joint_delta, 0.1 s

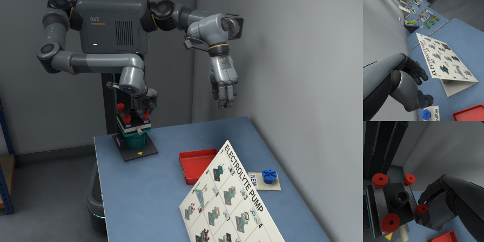R joints 77 12 -58 74 109 -94 -78, 452 148 179, -1 1 -100, -90 43 1, 19, tips 17 28 123, 25 63 124, 6 63 125, -13 42 56. L joints 61 78 -40 95 65 -83 48, 654 399 367, -1 1 -100, -94 -34 1, 33, tips 16 -22 124, 26 -72 125, 6 -72 125, -13 -41 67. Torso joints 683. Base. Camera 1760 263 1066, -82 1 -58, 0 100 2

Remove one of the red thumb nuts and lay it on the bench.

R601438422372585412282485t501516496i499492498m500491497r500500500 L501501501501501499500501t500500500i500500500m500500500r500500500 B500500500
